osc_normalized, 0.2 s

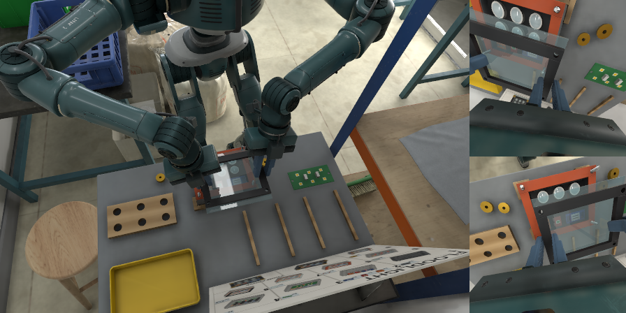R 467 -243 102, 3 18 -98, 21 96 18, 18. L 503 -101 104, 25 -23 -94, 22 96 -18, 18. Base. Camera 759 -321 738, -44 24 -86, 44 90 3

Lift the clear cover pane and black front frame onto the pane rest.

[0.248, 0.052, 0.006, 0.005, 0.001, -0.001, 0.77, 0.246, 0.047, 0.000, 0.000, 0.000, 0.000, 0.75, 0.000, 0.000, 0.000]
